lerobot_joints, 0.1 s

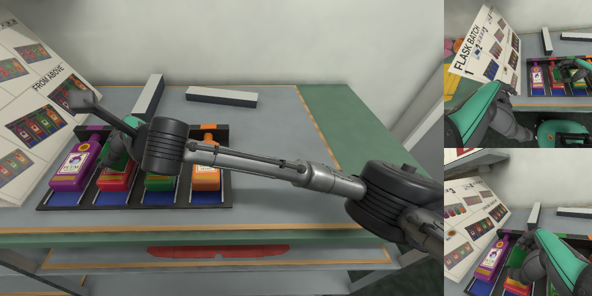R joints 71 12 -75 108 23 -64 109, 458 220 88, 2 74 -67, 100 0 3, 44, tips 15 17 124, 22 76 126, 4 76 125, -12 76 122, -28 73 110. L joints 89 121 -53 127 -63 83 -136, 307 386 213, -15 -47 -87, -88 -35 33, 59, tips 15 3 125, 15 -96 126, 6 -44 74, -10 -40 66, -21 -39 59. Torso joints 212. Base. Head -1 35. Camera 158 -2 393, 71 -2 -71, -2 -100 0
{"right_j1.pos": 71.1, "right_j2.pos": 11.6, "right_j3.pos": -74.5, "right_j4.pos": 107.8, "right_j5.pos": 23.5, "right_j6.pos": -64.1, "right_j7.pos": 108.8, "right_grip.pos": 46, "right_thumb_x.pos": 15.2, "right_thumb_y.pos": 17.0, "right_thumb_z.pos": 124.3, "right_index_x.pos": 21.6, "right_index_y.pos": 76.0, "right_index_z.pos": 125.6, "right_middle_x.pos": 4.3, "right_middle_y.pos": 76.2, "right_middle_z.pos": 125.4, "right_ring_x.pos": -12.2, "right_ring_y.pos": 76.1, "right_ring_z.pos": 121.7, "right_little_x.pos": -27.6, "right_little_y.pos": 72.6, "right_little_z.pos": 109.5, "left_j1.pos": 89.4, "left_j2.pos": 121.4, "left_j3.pos": -53.4, "left_j4.pos": 126.9, "left_j5.pos": -63.3, "left_j6.pos": 82.9, "left_j7.pos": -136.4, "left_grip.pos": 61, "left_thumb_x.pos": 15.0, "left_thumb_y.pos": 3.5, "left_thumb_z.pos": 124.6, "left_index_x.pos": 14.8, "left_index_y.pos": -96.3, "left_index_z.pos": 125.8, "left_middle_x.pos": 6.3, "left_middle_y.pos": -43.9, "left_middle_z.pos": 74.3, "left_ring_x.pos": -9.6, "left_ring_y.pos": -40.0, "left_ring_z.pos": 66.0, "left_little_x.pos": -21.4, "left_little_y.pos": -39.2, "left_little_z.pos": 59.2, "t1.pos": 211.7, "forward.pos": 0.0, "left.pos": 0.0, "turn_left.pos": 0.0, "pan.pos": -1.1, "tilt.pos": 35.4}

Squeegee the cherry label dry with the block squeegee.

{"right_j1.pos": 71.2, "right_j2.pos": 10.8, "right_j3.pos": -74.6, "right_j4.pos": 106.8, "right_j5.pos": 23.2, "right_j6.pos": -64.0, "right_j7.pos": 108.7, "right_grip.pos": 30, "right_thumb_x.pos": 16.6, "right_thumb_y.pos": 47.0, "right_thumb_z.pos": 116.3, "right_index_x.pos": 21.1, "right_index_y.pos": 58.2, "right_index_z.pos": 121.6, "right_middle_x.pos": 4.1, "right_middle_y.pos": 67.3, "right_middle_z.pos": 122.9, "right_ring_x.pos": -12.5, "right_ring_y.pos": 72.2, "right_ring_z.pos": 120.8, "right_little_x.pos": -27.5, "right_little_y.pos": 72.5, "right_little_z.pos": 109.5, "left_j1.pos": 89.3, "left_j2.pos": 121.4, "left_j3.pos": -53.5, "left_j4.pos": 126.8, "left_j5.pos": -63.3, "left_j6.pos": 82.9, "left_j7.pos": -136.4, "left_grip.pos": 61, "left_thumb_x.pos": 14.9, "left_thumb_y.pos": 3.4, "left_thumb_z.pos": 124.7, "left_index_x.pos": 14.9, "left_index_y.pos": -96.9, "left_index_z.pos": 125.8, "left_middle_x.pos": 6.3, "left_middle_y.pos": -43.9, "left_middle_z.pos": 74.4, "left_ring_x.pos": -9.6, "left_ring_y.pos": -40.0, "left_ring_z.pos": 66.1, "left_little_x.pos": -21.3, "left_little_y.pos": -39.2, "left_little_z.pos": 58.9, "t1.pos": 211.6, "forward.pos": -0.1, "left.pos": 0.0, "turn_left.pos": 0.0, "pan.pos": -1.1, "tilt.pos": 35.4}
